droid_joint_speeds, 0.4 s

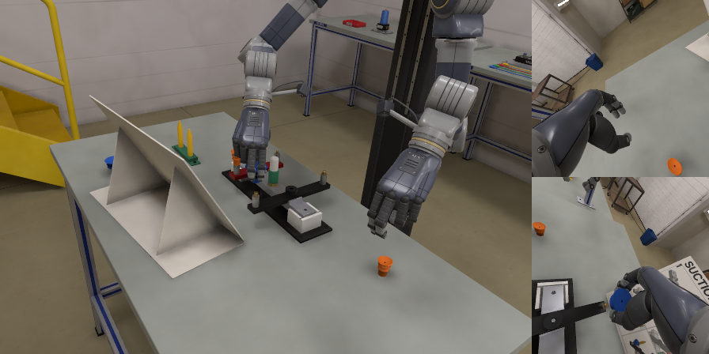R joints 13 42 -70 82 35 -60 6, 484 77 156, 0 0 -100, 63 77 0, 32, tips 14 21 124, 24 67 125, 5 70 125, -10 43 56, -22 42 51. L joints 73 12 -39 109 18 -81 -15, 420 401 192, 0 0 -100, -97 -25 0, 37, tips 15 -21 124, 24 -73 125, 6 -73 125, -10 -40 66, -21 -39 60. Torso joints 770. Base. Camera 962 791 635, -50 -71 -50, -83 55 5

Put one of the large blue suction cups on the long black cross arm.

[0.01, -0.02, -0.01, -0.01, -0.01, 0.02, -0.01, 0.82, 0.000, 0.000, 0.000, 0.000, 0.000, 0.000, 0.000, 0.000, 0.000, 0.000, 0.000, 0.000, 0.000, 0.000, 0.000, 0.00, 0.00, 0.00, 0.00, 0.00, 0.00, 0.00, 0.62, 0.000, 0.000, 0.000, 0.000, 0.000, 0.000, 0.000, 0.000, 0.000, 0.000, 0.000, 0.000, 0.000, 0.000, 0.000, 0.000, 0.000, 0.000, 0.000]
